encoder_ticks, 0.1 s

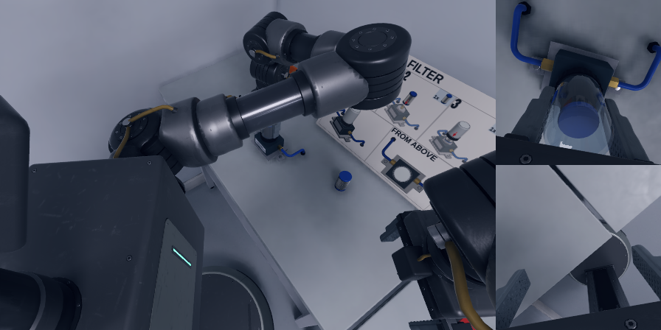R joints 129 -6 -104 90 -72 39 -173, 455 43 1109, 0 0 -100, 0 -100 0, 110. L joints 103 4 93 133 79 7 -15, 299 505 939, 0 -1 -100, 55 -84 1, 51. Torso joints 702. Base. Camera 248 -18 1524, -3 56 -83, 100 -4 -6
3515,1980,867,3070,1234,2489,84,110,3216,2099,3108,3561,2943,2124,1882,51,702,0,0,2048

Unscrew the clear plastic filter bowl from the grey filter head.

3515,1980,867,3070,1234,2488,84,110,3214,2097,3105,3562,2945,2124,2117,44,703,0,0,2048
